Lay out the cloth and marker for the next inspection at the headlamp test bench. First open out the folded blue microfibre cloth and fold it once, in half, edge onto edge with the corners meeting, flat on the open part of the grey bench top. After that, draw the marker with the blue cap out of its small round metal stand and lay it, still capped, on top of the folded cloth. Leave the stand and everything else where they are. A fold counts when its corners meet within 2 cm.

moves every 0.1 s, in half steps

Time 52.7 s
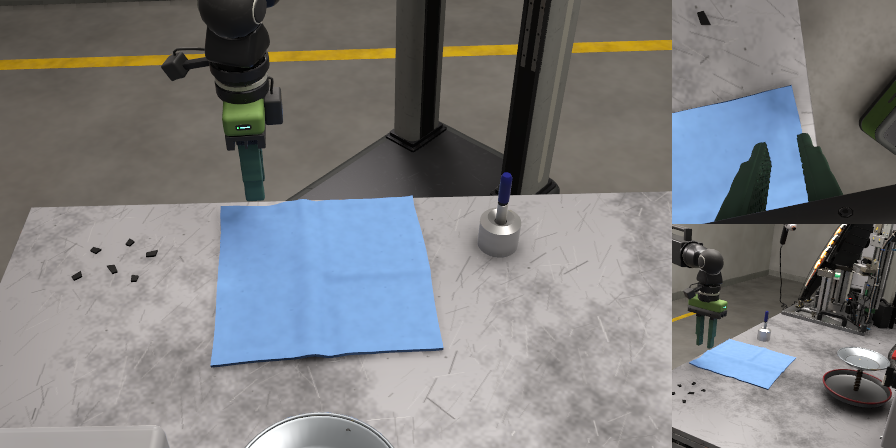C543 R471678458500600500494500600028e480611481

hold
hold
R491500495
R487500491
R487500491
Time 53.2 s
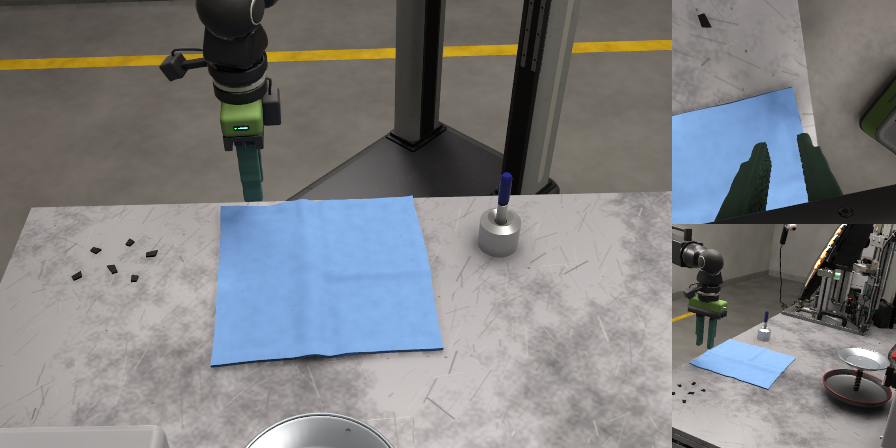C543 R470678457500600500494500600028e479611480

hold
hold
hold
hold
R500510500e497510501
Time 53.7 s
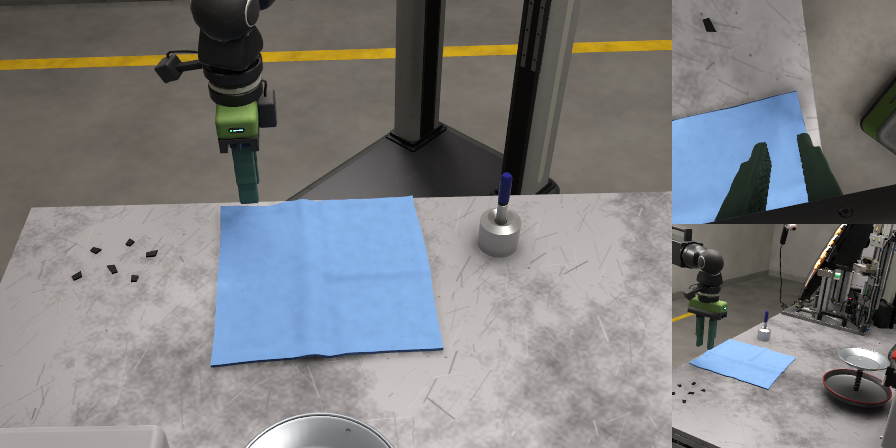C543 R469678456500600500494500600028e478611479

R500526500e497526501
R500544500e497542501
R500556500e497554501
R500554500e497554501
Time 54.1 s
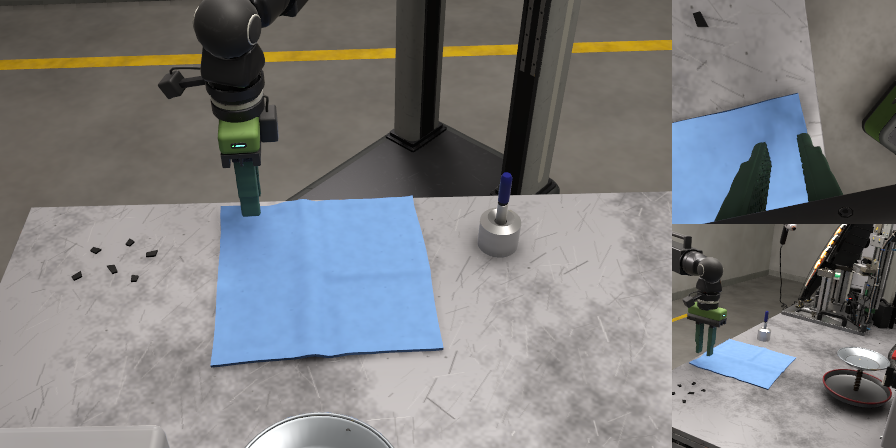C543 R469683456500600500494500600028e478616479

R500542500e497542501
hold
hold
hold
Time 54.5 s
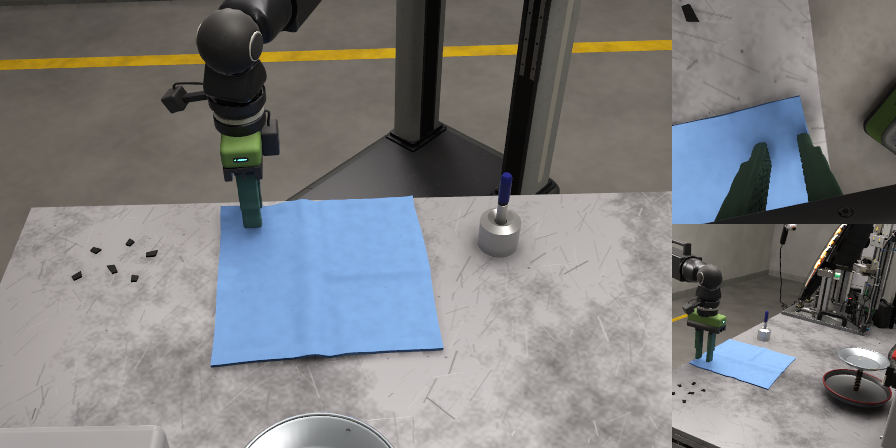C543 R469689456500600500494500600028e478622480

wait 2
R500502500
R500504500
R500506500
R500506500
R500508500
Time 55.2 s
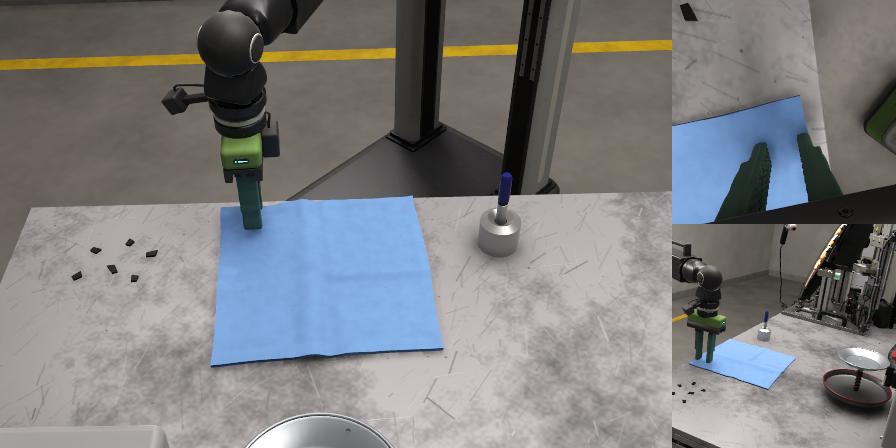C543 R469689456500600500494500600028e478622479

R500510500
R500512500
R500512500
R500500500e500498500
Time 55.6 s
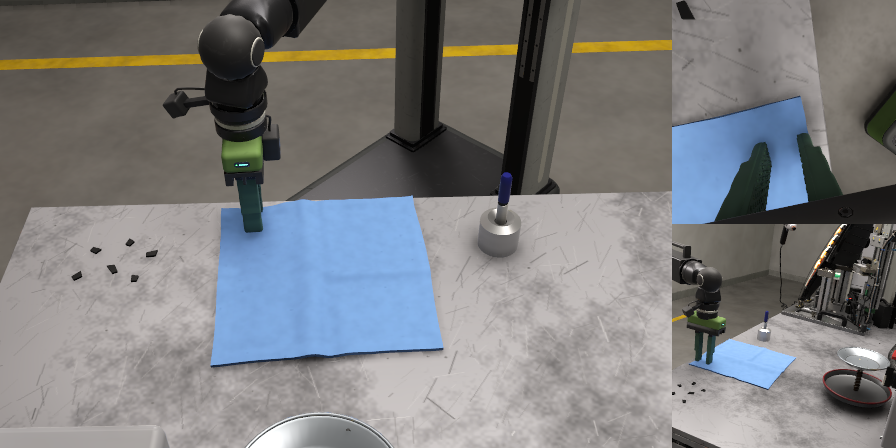C543 R469691456499600500494500600027e478624479

hold
hold
hold
hold
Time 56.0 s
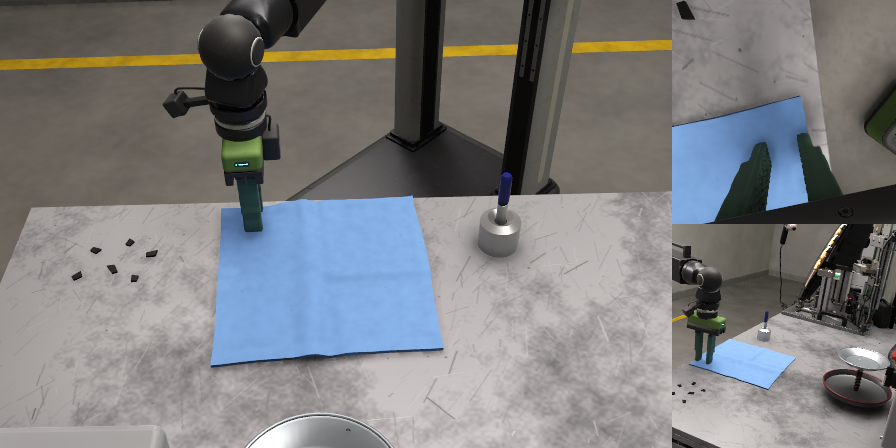C543 R469691456500600500494500600028e478624479

R500500500500500500472
hold
hold
hold
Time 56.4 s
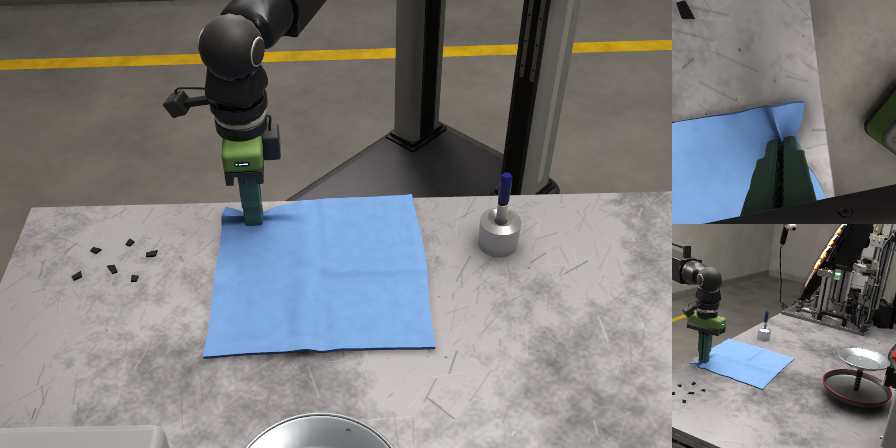C543 R469690456500600500494500600003e479624480

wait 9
R498496499
R498486499e500486500
R498476499e500474500
R500472500e500472500
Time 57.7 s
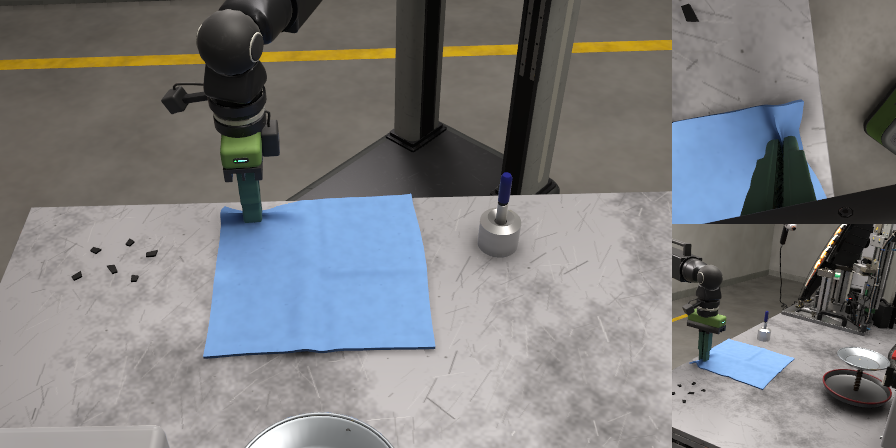C543 R469688456500600500494500600003e478622479

hold
hold
hold
hold
R499500497492500502500
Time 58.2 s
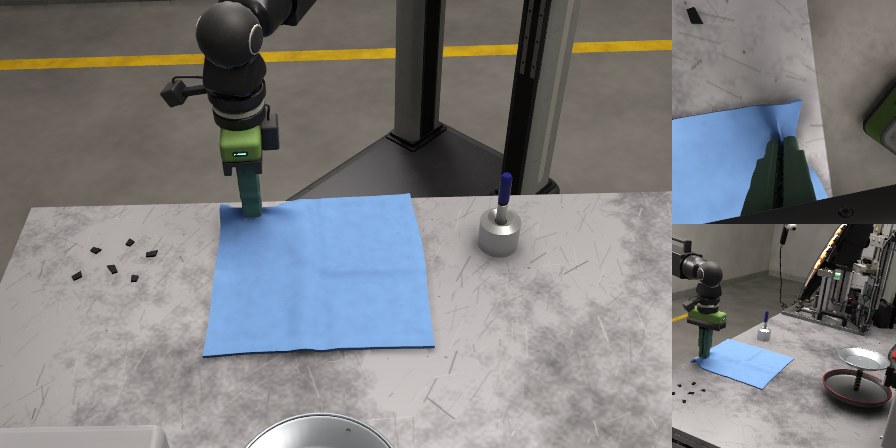C543 R469686456500600500494500600003e479619479

R500498496483500507500
R501494494472500510500
R500490491466500513500
R500484491461500513500
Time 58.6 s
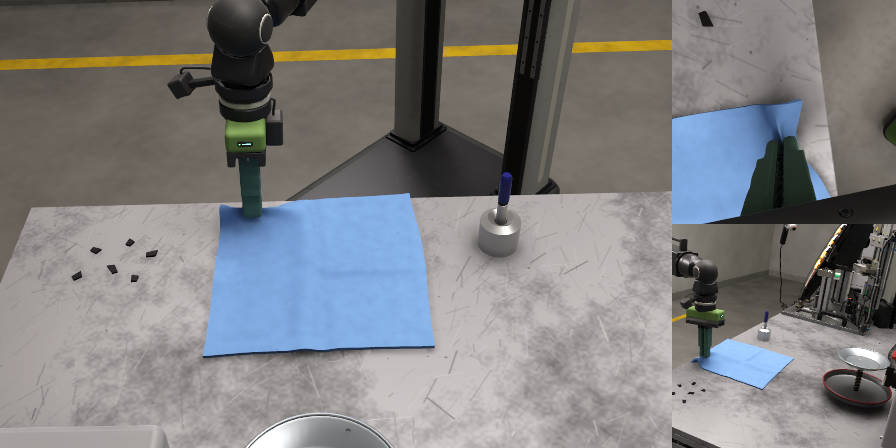C543 R469686455495599488494512599003e482619487

R500478488458500514500
R501470482457500515500
R499464472457500515500
R501458457457500515500
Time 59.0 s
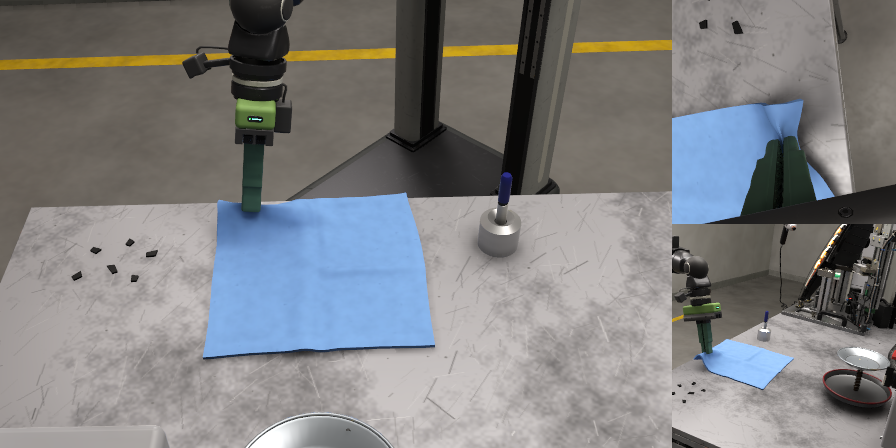C543 R469682453487593466492533594003e487619499

R500454441457500515500
R501452419460500515500
R503454399466500513500
R503470383480500507500
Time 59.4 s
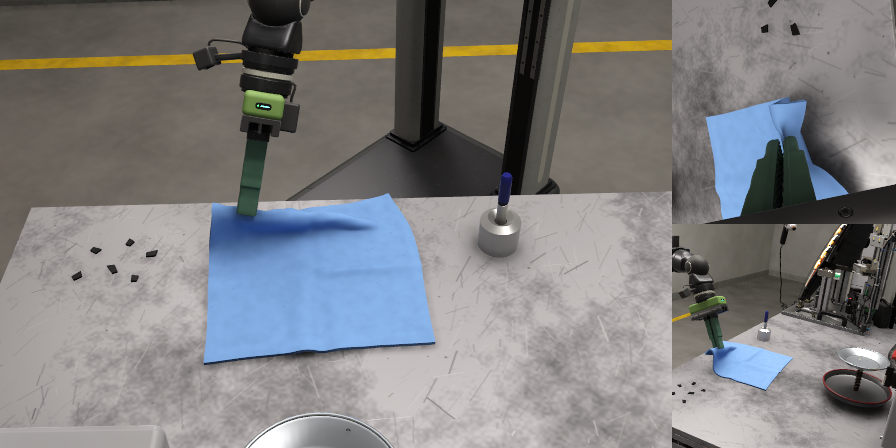C543 R469676443480584449489550586003e491620500

R503488378494500503500
R501506394505500498500
R503516420512500495500
R502514451
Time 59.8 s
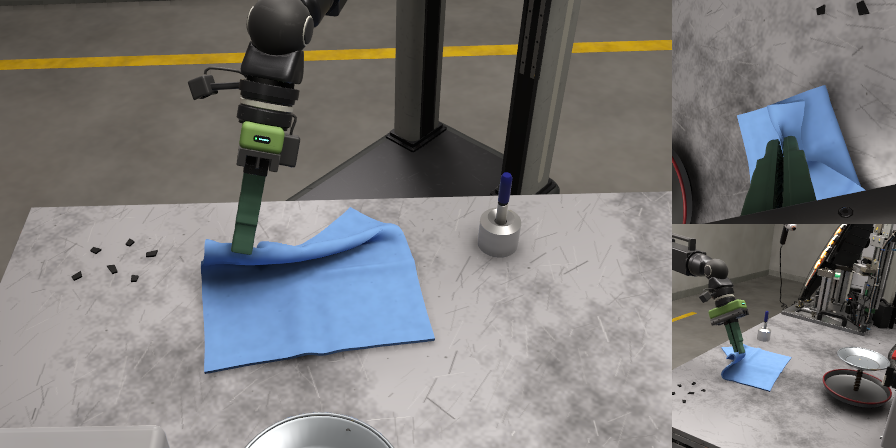C543 R469675423479582447488551585003e491619482

hold
hold
hold
hold
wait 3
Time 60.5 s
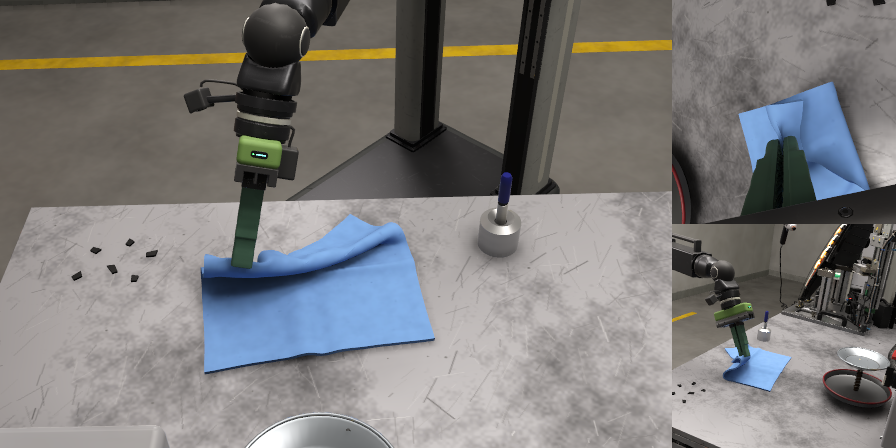C543 R470676420480584449489549586003e490619478

R499510477506500497500
R499520456515500494500
R500532438525500491500
R500538434532500488500
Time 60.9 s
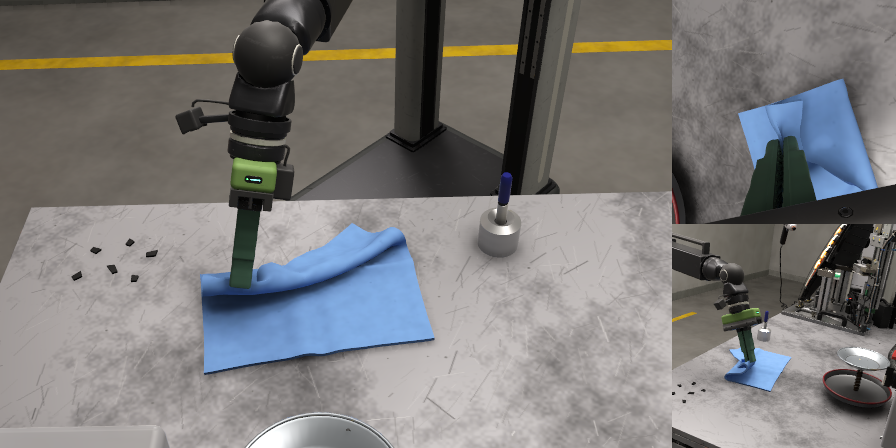C543 R469679413483589457490542590003e488619469

R501538444537500486500
R502534455538500484500
R501526469534500487500
R500516479526500489500
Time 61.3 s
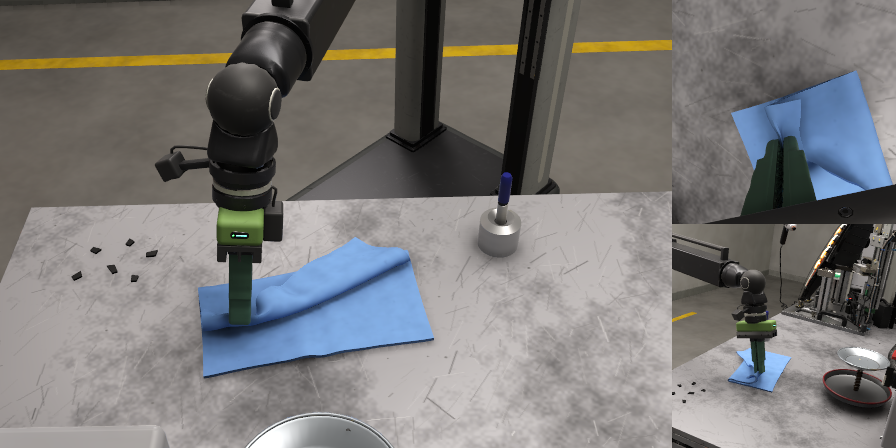C543 R469684406491597476493524597003e483620448

R500508488517500493500
R500504496
R501502498505500498500
hold
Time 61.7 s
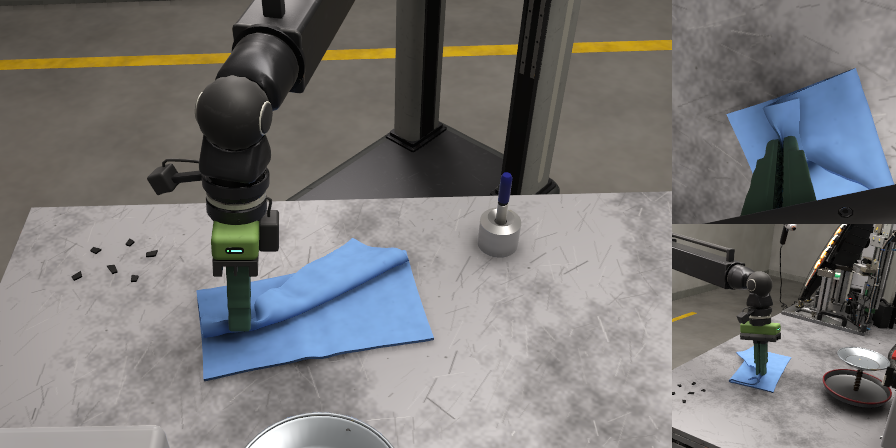C543 R470685405493598481493518598003e481619442

hold
hold
R499500502500500500540
R499500502500500500540
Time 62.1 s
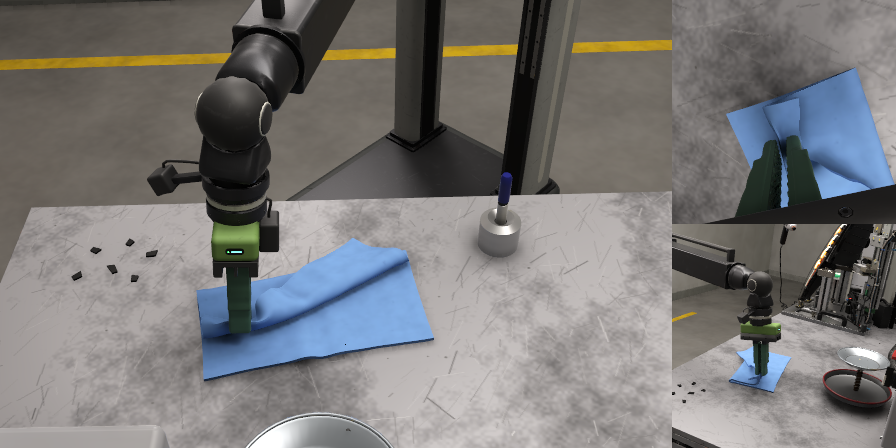C543 R470685405493598481493518598008e481619441

R500500500500500500540
R500500500500500500537
hold
hold
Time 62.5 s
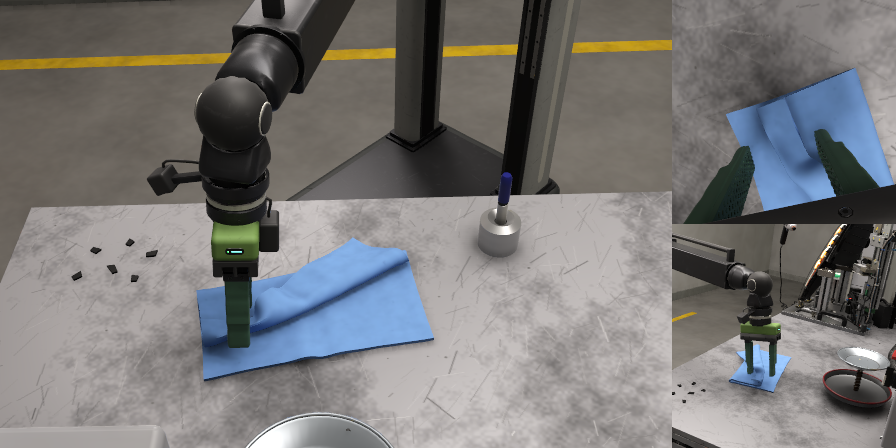C543 R470685405493598481493518598060e481619442

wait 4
R500496500
R500482500e500482500
R500466500e500466500
R500454500e498454499
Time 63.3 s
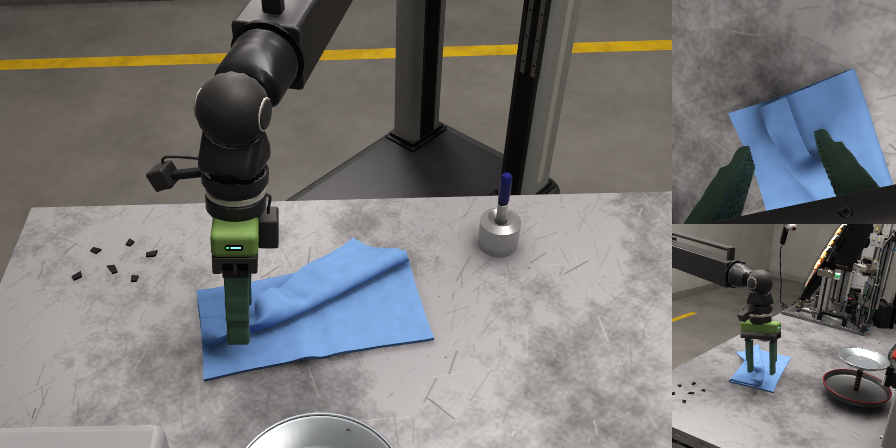C543 R470683405493598481493518598060e481617442

R500456500e498456499
R500470500e498470499
hold
hold
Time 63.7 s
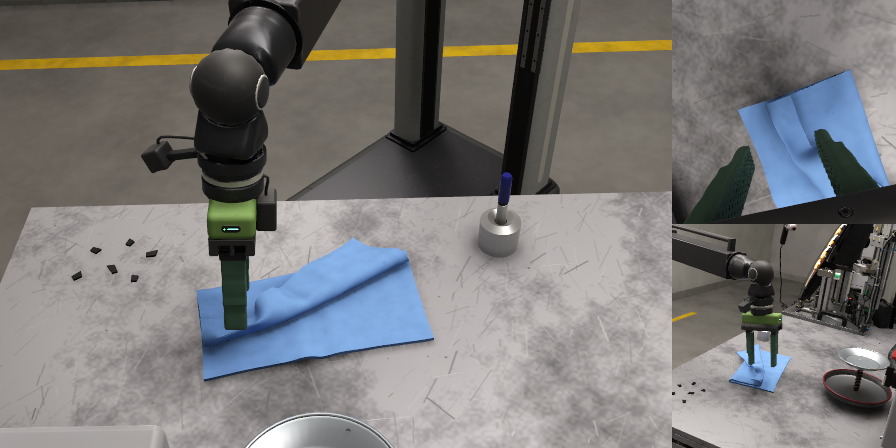C543 R470677405493598481493518598060e481612442

hold
R517500519503502499470
R538502539506506497500
R563504564510510494500
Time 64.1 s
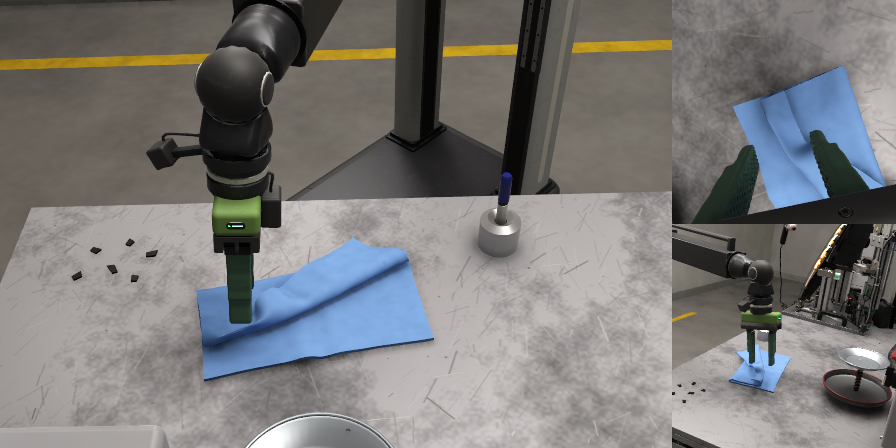C543 R472677408493598483495517598044e483611443

R581504581513512493500
R592506591515514493500
R596504596515514493500
R597504598515516493500
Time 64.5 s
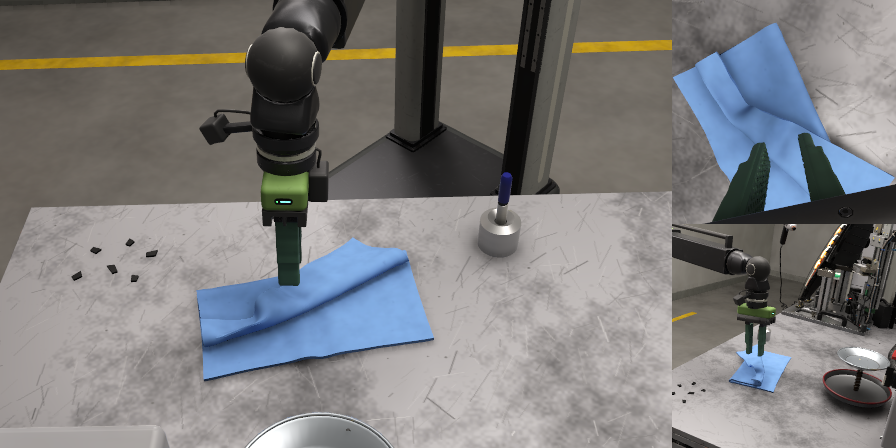C543 R486678421496599490502510599030e494611452

R593502597515516493500
R583502582515514494500
R565502565512510495500
R540502540509506496500
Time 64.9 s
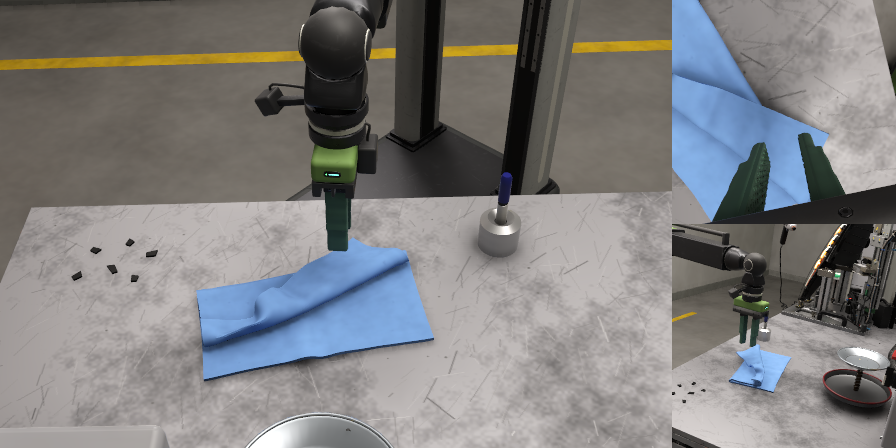C543 R500678435499600498511502599030e505611461

R519500519
hold
hold
hold
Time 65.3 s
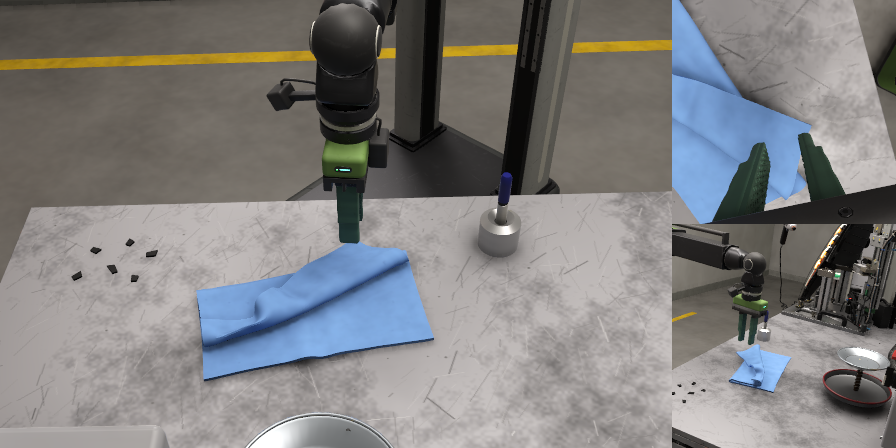C543 R502678438500600500512500599030e507611462

R501500503500492500496
R502500505500486500500
R502500508500476500500
R503500511500470500500
